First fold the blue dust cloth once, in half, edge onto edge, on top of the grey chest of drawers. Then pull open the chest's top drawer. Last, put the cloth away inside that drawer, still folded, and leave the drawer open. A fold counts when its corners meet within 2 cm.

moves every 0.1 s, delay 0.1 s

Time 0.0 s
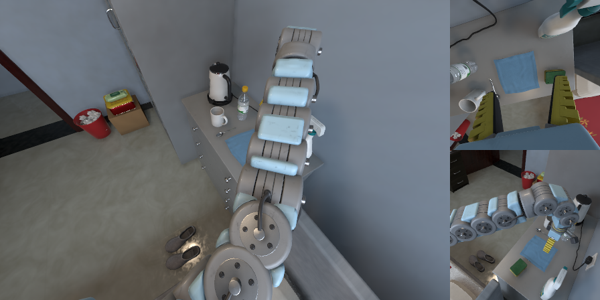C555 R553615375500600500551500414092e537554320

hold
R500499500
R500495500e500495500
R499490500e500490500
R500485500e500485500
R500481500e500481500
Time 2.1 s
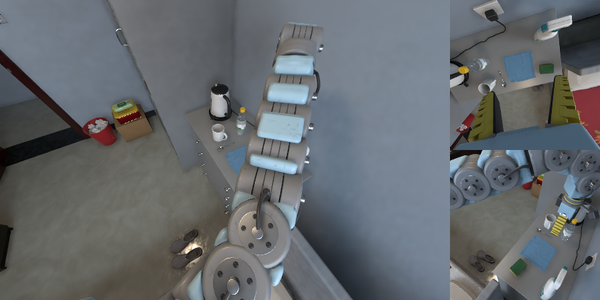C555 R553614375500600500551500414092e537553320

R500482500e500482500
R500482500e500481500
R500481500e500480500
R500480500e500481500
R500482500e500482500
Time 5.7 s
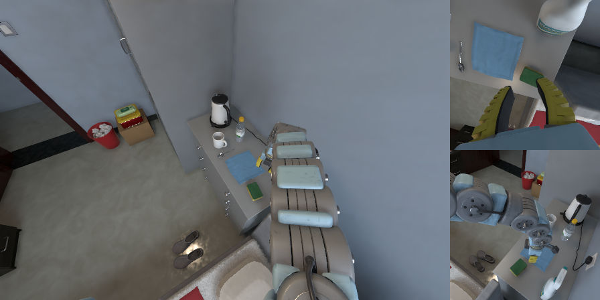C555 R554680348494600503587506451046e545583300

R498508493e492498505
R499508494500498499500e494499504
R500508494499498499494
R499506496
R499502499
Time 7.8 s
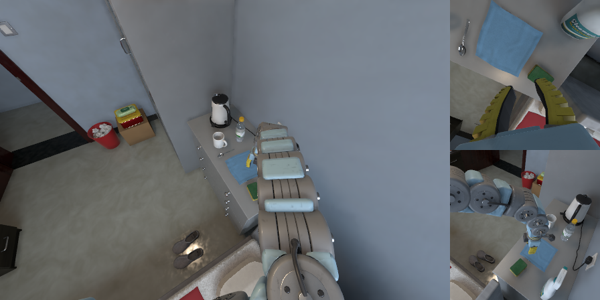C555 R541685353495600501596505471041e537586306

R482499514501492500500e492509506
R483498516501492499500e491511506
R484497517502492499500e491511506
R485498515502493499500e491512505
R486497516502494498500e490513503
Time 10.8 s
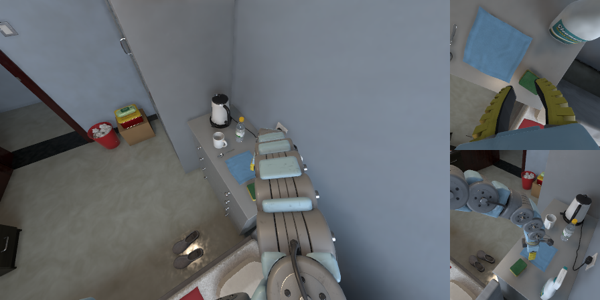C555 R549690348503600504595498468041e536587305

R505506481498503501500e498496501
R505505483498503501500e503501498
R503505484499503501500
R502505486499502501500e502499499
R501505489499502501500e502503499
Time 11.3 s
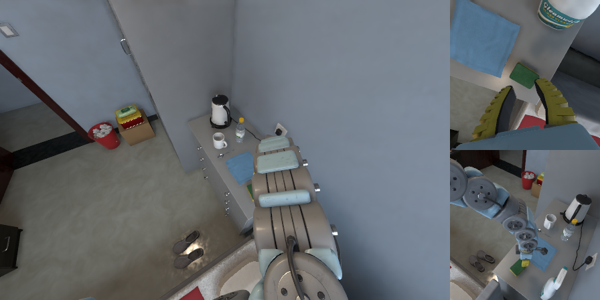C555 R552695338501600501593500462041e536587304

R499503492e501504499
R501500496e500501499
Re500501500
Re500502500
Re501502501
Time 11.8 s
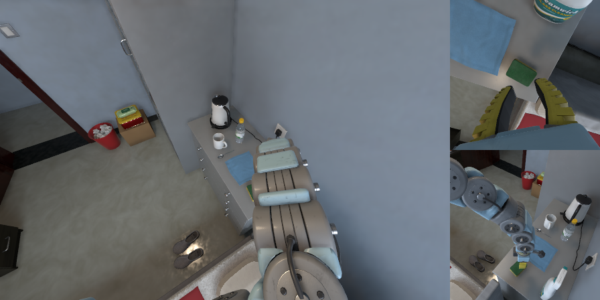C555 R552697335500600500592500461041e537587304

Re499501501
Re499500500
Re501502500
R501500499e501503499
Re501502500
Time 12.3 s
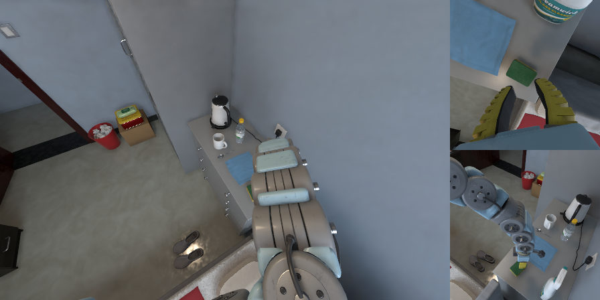C555 R552697335500600500592500461041e536587304

Re500501500
hold
R499500500
R497500501500499500500
R494501503500498501500
R491501506500497502500
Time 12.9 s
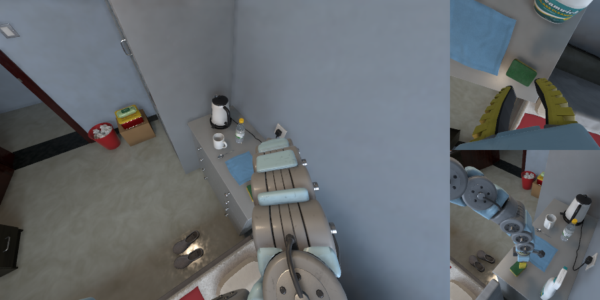C555 R552697335500600500592500462041e536587304

R487501508500496502500
R483501511501496502500
R480501512501495502500
R478500513500493503500
R475500515500492503500e494506502
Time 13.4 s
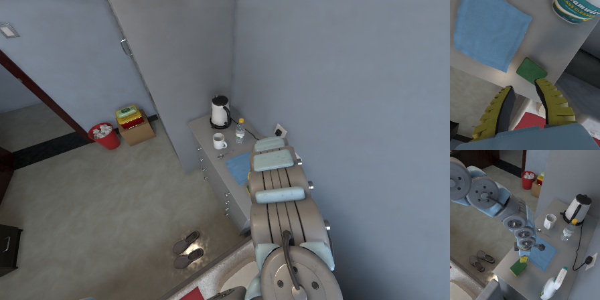C555 R543698340496600501595504469041e534589306

R472501516501492503500
R469501516501491504500
R467499518502490504500
R468498518502490504500e491508505
R467498518501490504500e492511504
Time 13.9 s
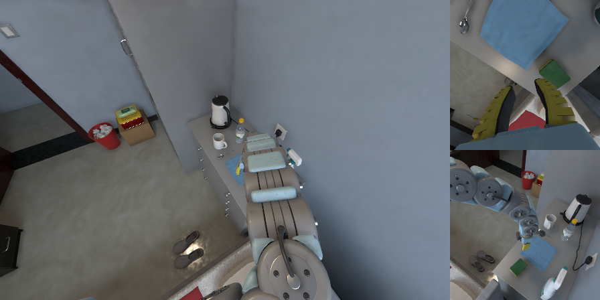C555 R527698350491600501598509486041e528592309

R466497519502490504500e490510505
R466497519503490503500e488511505
R467495519503490502500e487511504
R467495518503490503500e488512504
R469495518503491502500e486511505
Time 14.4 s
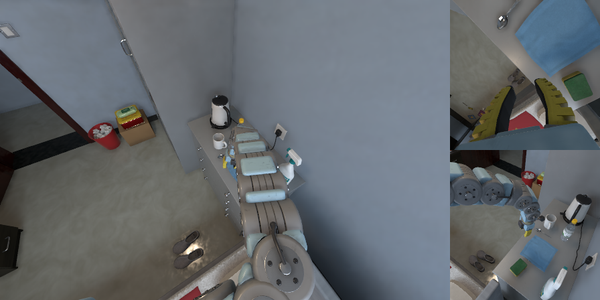C555 R508696360485599502599514505041e521597313

R471494517503492502500
R472495516503492501500
R477494516503493500500
R478494515503495500500
R481496513502496500500
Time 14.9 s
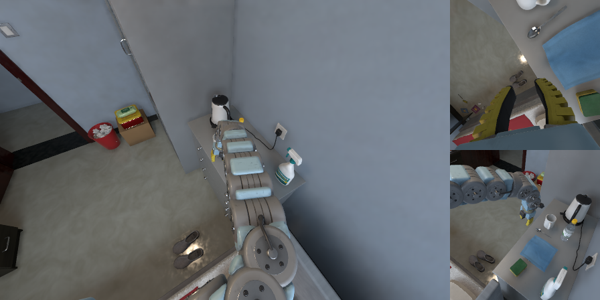C555 R493691369483598504596516522041e512600317

R484497510502496500500
R488498508502497499500
R491499507
R492499505501500498500
R496501502500501498500
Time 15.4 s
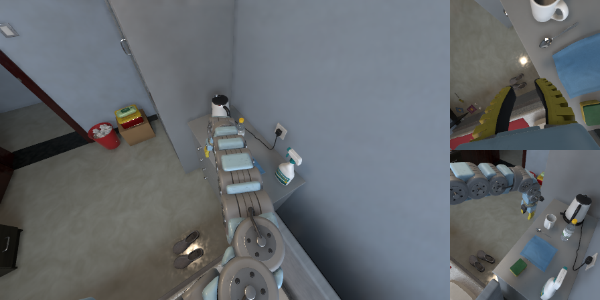C555 R485690375484598506595514528041e506600321

R498502501500502498500
R500502500500503498500
R502501499500504497500
R504500499500505497500
R506499500501505498500
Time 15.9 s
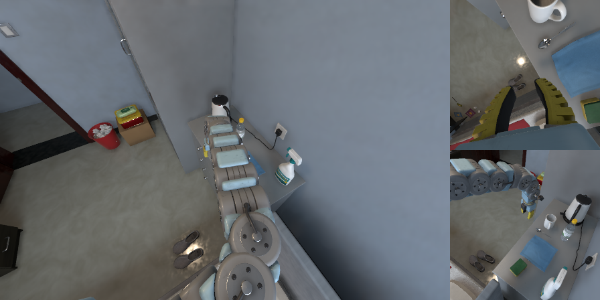C555 R484691376488599507597510524041e503599322

R508499498501506498500
R508501495500507497500
R509502492499507497500
R509503490498507498500
R510504488498507498500
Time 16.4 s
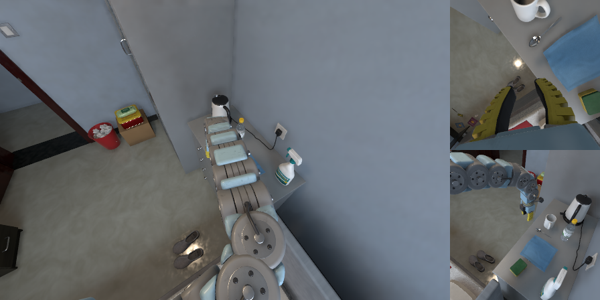C555 R488691373494599508599505512041e502595321

R510504488498507498500e509556466
R510504487498506498500e497582460
R514505485498510498500e422627453
R526509483498516498500e413630458
R543514462494523497500
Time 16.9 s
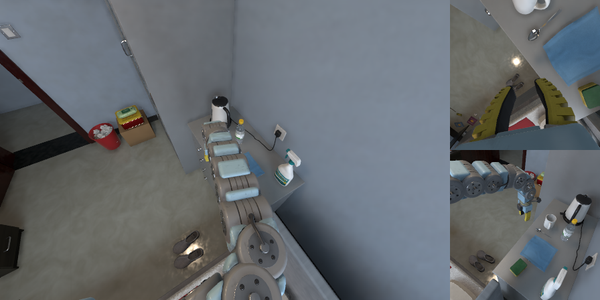C555 R484693372495600507599504515041e501605317

R566524439489530495500
R574540418485533496500
R572548406482532496500
R565549405482529496500
R550544414483524497500
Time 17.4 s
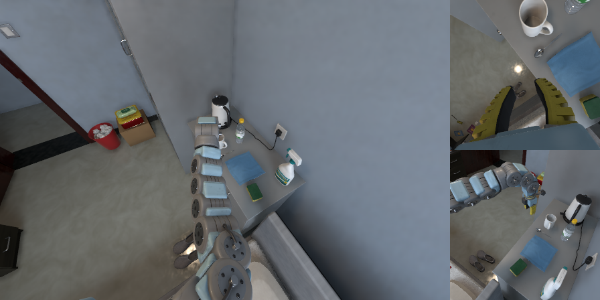C555 R484686380496599514599503510041e486622313

R532533434
hold
hold
hold
hold
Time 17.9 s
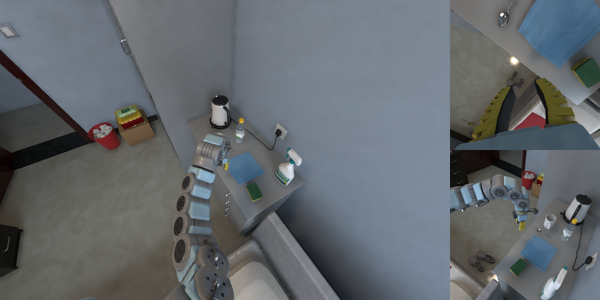C555 R497697358499600501599501488041e478635304

R501500499
B500502498
B500506494
B500512488
B500519483
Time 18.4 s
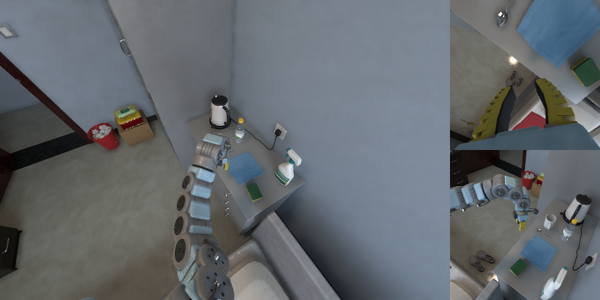C555 R497697358500600500599500489041e478635304

B500525477
B499531472
B498536468
B497541463
B496546459
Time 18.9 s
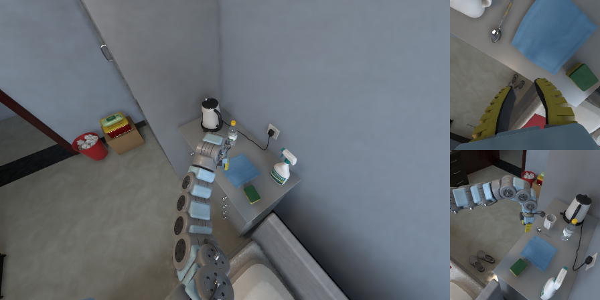C555 R497697358500600500599500489041e478635304

B494551455
B491555452
B488559449
B485562446
B482564444
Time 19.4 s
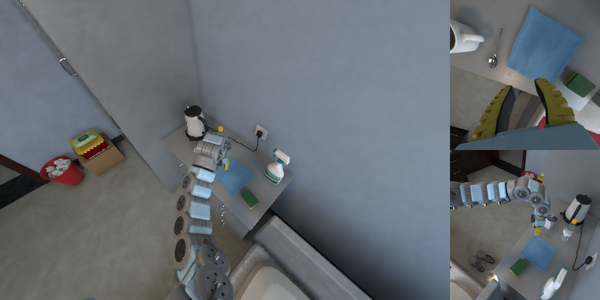C555 R497697358500600500599500489041e478635304

B479565442
B476565441
B472564441
B469563442
B467562442
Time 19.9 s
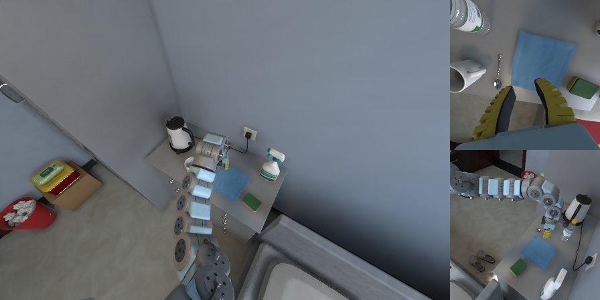C555 R497697358500600500599500489041e478635304

B465558442
B463554444
B463550447
B463546450
B464542452
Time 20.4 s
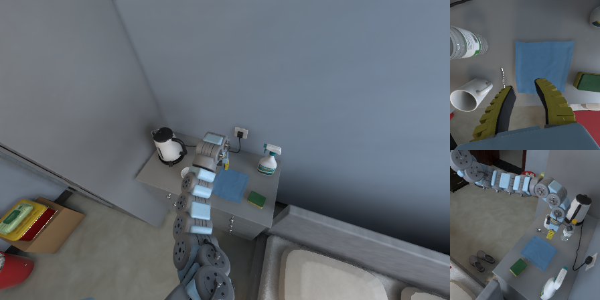C555 R497697358500600500599500489041e479635304

B465537456
B467531460
B471527464
B475523469
B478518474
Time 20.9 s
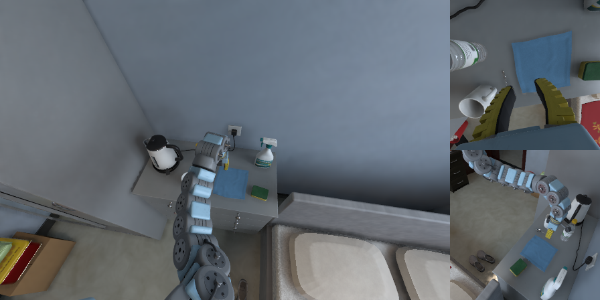C555 R497697358500600500599500489041e478635304

B481513479
B486510484
B492507489
B496503495
hold
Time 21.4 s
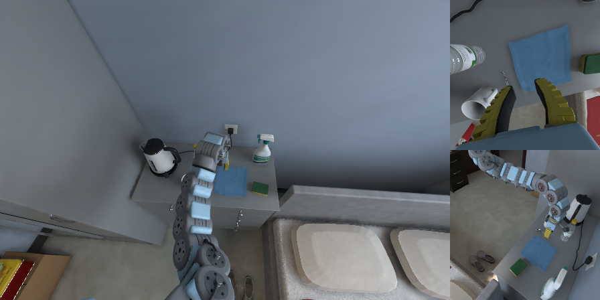C555 R497697358500600500599500489041e478635304

hold
hold
hold
R498506500500500500497
R497513501
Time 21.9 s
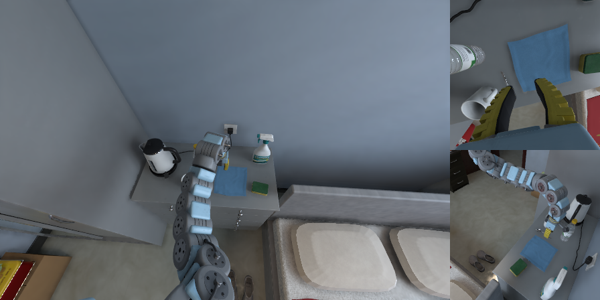C555 R497697358500600500599500489041e478635304

R494524501
R492534502501501500500
R489543502
R488545503
R492542502
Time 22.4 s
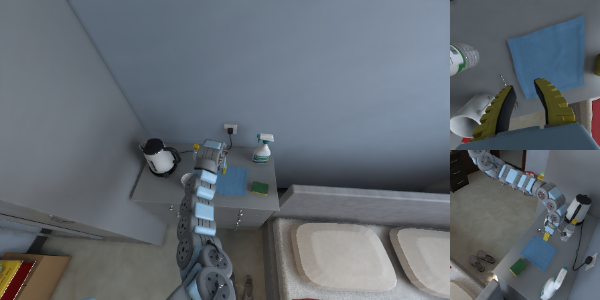C555 R493713358500600499599499488039e481642304

R496537502
R497527501
R498516500
R498507501
hold
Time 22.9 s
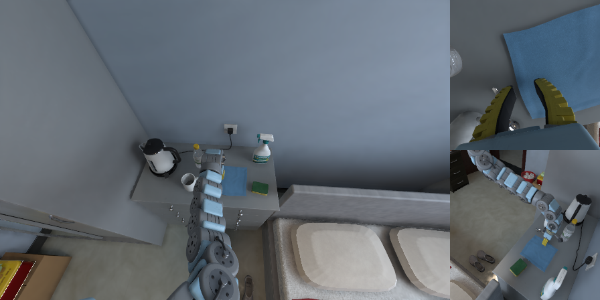C555 R491730359501600499599499488039e487648305

hold
hold
R500501500
R500503499
R500504499
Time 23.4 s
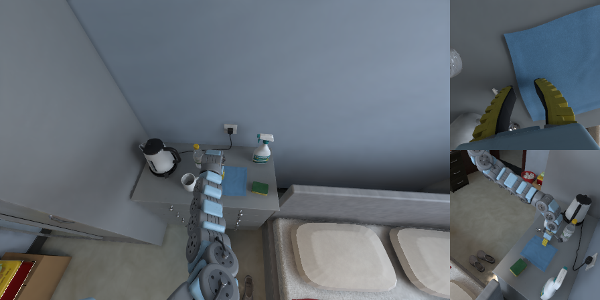C555 R491731359500600500599500488039e487648305

R500505499
R500506500500501500500
R500506500
R501505501
R500500500
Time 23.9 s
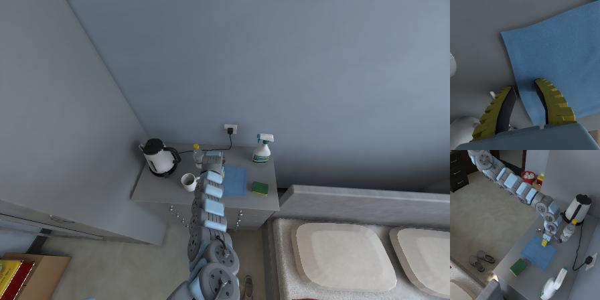C555 R491734359500600500599500487039e488649305

hold
hold
hold
hold
hold
R501500500500500500490
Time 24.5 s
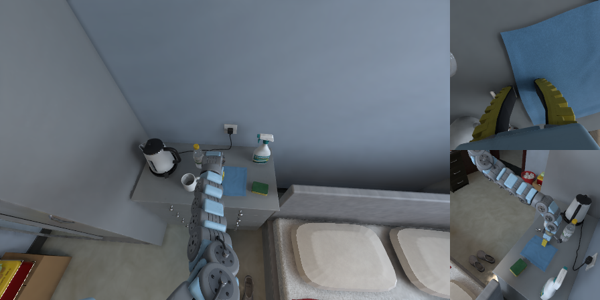C555 R491734359500600500599500487039e487649305

R503500500500499501500
R505501500500499501484
R506501500
R505501500500500500490
R506501500
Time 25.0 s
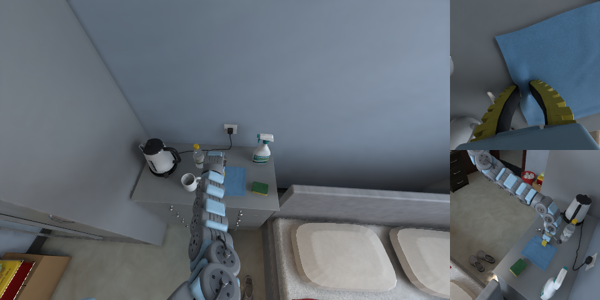C555 R492734359500600500599500488020e489649305

R506501500500500500494
R505501499500500500494
R505501499
hold
hold
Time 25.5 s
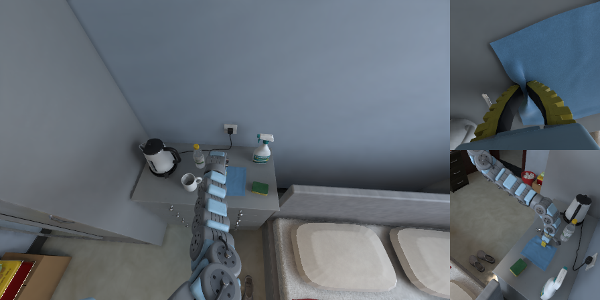C555 R495734358500600500599500488007e491649305

hold
R500501500
R500500500
R502495500
R504489499
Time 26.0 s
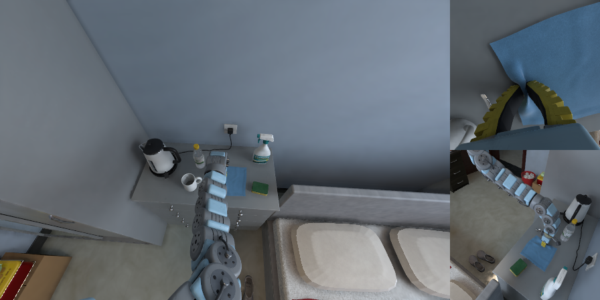C555 R496734358500600500599500488007e491649305

R510480499
R515475497500500500490
R521475498
R526480497
R532485498
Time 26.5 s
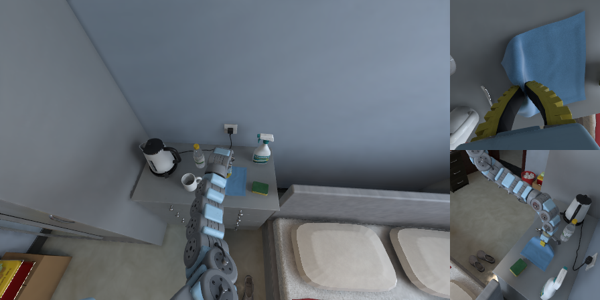C555 R504722357499600501599501488002e489647302

R535492496499500500500
R536499496
R535505497
R529513497
R524518496
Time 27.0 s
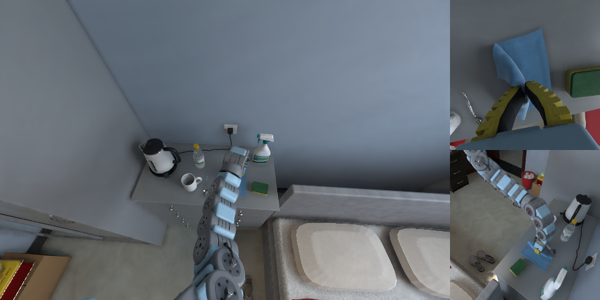C555 R523721356500600500599501488002e502645303

R519518498
R511518500
R506516500
R504512500
R501506501
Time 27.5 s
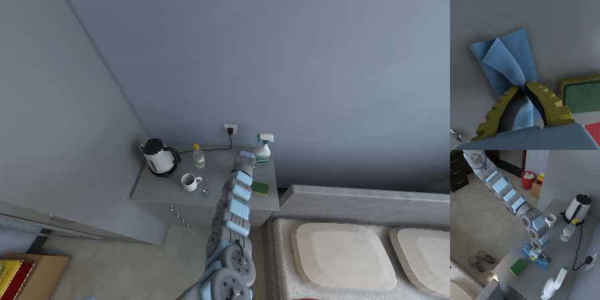C555 R530731355499600500599500488002e514646304

hold
hold
hold
hold
R500500500500500500524
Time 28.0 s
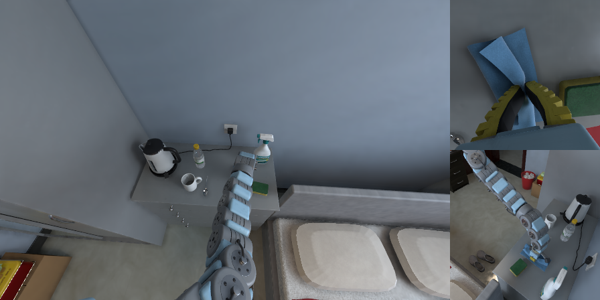C555 R530732355499600500599501488002e515647303

hold
hold
hold
R502500500
R507499499
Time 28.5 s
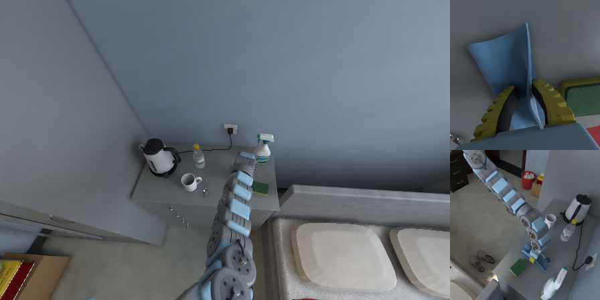C555 R530732355499600500599501488025e515647303

R513495498500500500507
R518488498
R517480498500500500515
R510472498
R499471494500500500508
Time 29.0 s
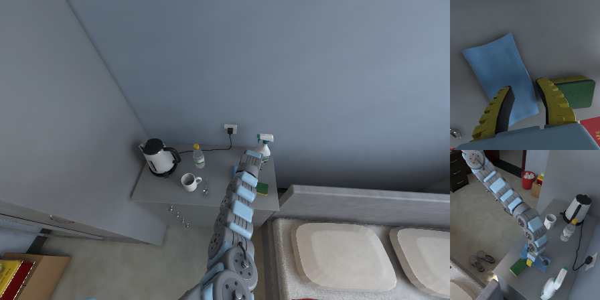C555 R538725354500600501599500488047e518645302

R493480485e476500491
R489491476e471503488
R489493473
R488494470
R487497466498500500505e464503487
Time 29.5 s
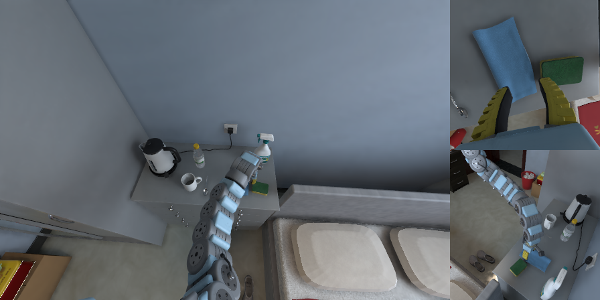C555 R534715343499600502599501488054e503645296

R486499463e464502485
R487498465e467503485
R489499470e475503488
R493499480
R495500490
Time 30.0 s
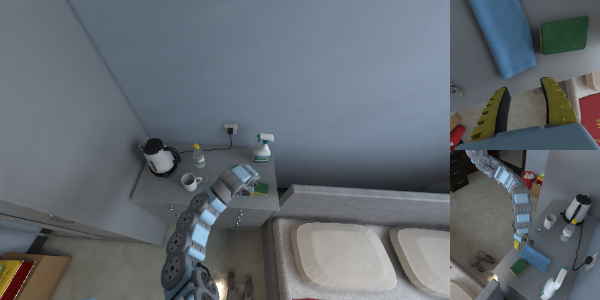C555 R528714325499600502599501488060e485648288

R498500496
hold
hold
R500502495502500499500
R499505487505500499500
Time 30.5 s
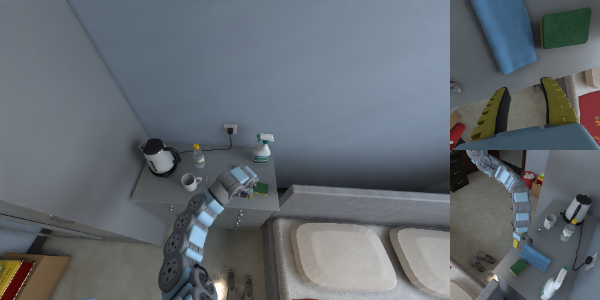C555 R527714324499600501599501488060e483648287

R497511475509499499500
R497515466513498499500
R498519462515498498500e480521456
R499520464515498498500e485528451
R499523468515498498500
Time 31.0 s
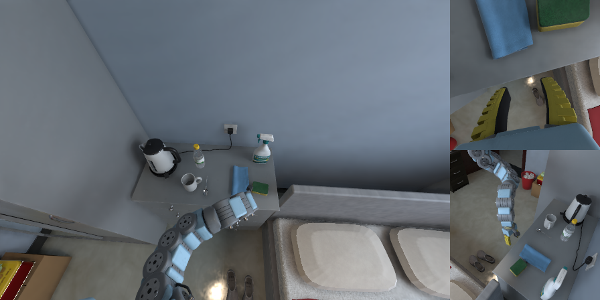C555 R526721307501597524600502491060e474655272

R500527474516498497500
R499530483517499498500e491523468
R500531490516500498500e495530468
R500531495516500498500e498535466
R500531498515500498500e501535466
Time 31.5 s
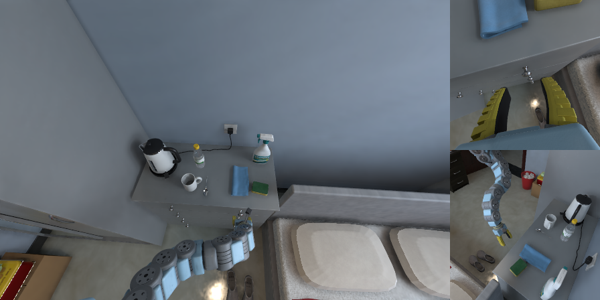C555 R526737297503585552600500493060e470669251

R498533501515500499500e503532472
R501532505515501499500e506528479
R502531508514501499497
R501527511509501499500
R501523515503501500496
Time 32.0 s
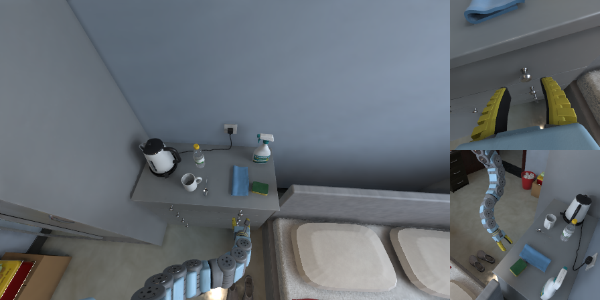C555 R526755300505567574600500493058e473686237

R500518521
R503514523
R501512519
R501508514
R500504508
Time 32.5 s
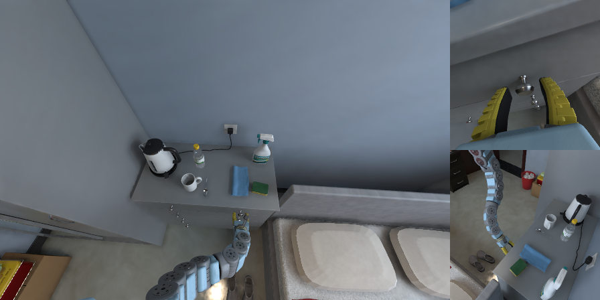C555 R527764310505566575600501493056e480690240

hold
hold
R500501500500500500460
R500500500500500500460
R500500500500500500460
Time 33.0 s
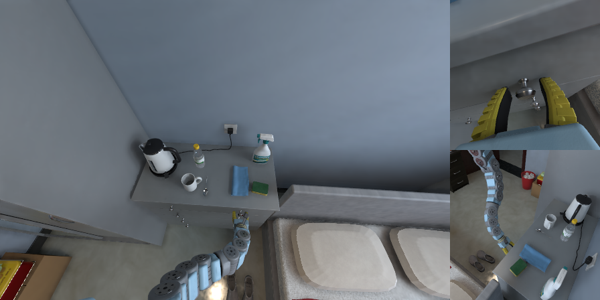C555 R527764312505566575600501493052e481690242

R500500500500500500460
R499500500500500500471
hold
hold
hold
hold
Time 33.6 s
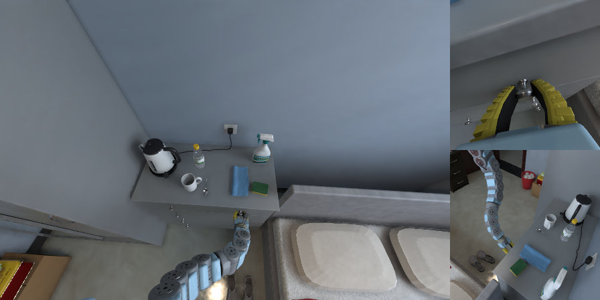C555 R527764312505566575600501493026e481690242

hold
R499500496
R498500492
R498500484
R497501473
R496501460499500500500
R495501453
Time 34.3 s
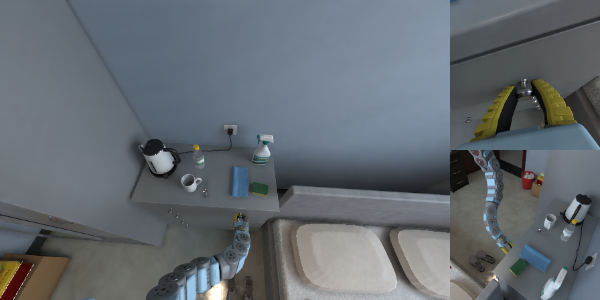C555 R527764307505566575600500493027e479691238

R496502454
R496501457
R496501456
R495502454
R495502454
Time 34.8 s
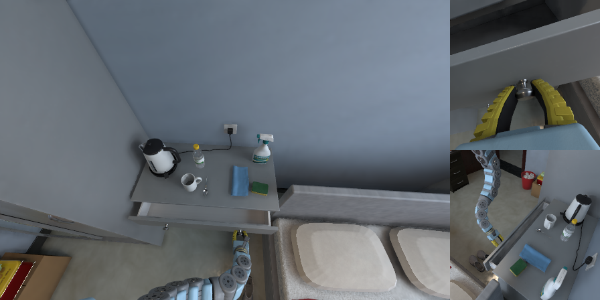C555 R525764282505566575600500493027e474692222

R495502453
R495502454
R495502454
R495502457
R495502462
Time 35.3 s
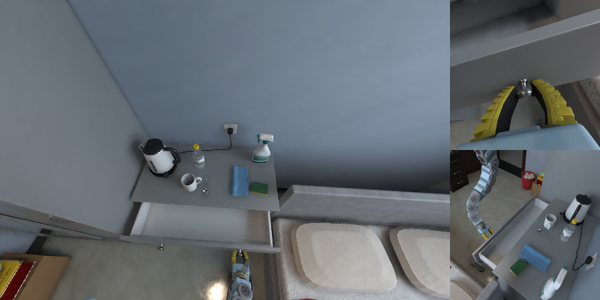C555 R524764257505566575600500493027e471691205

R496502470
R496502480
R497501489
hold
R498501499
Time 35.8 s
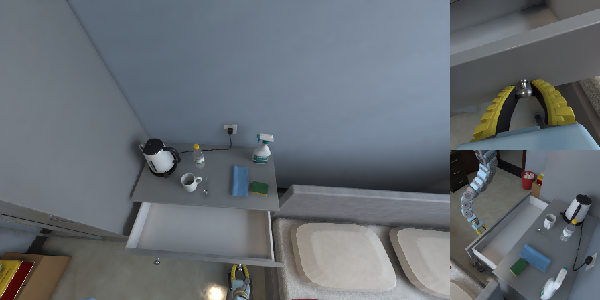C555 R523764244505567574600500493026e471690197

hold
hold
R498501499500500500524
hold
hold
hold
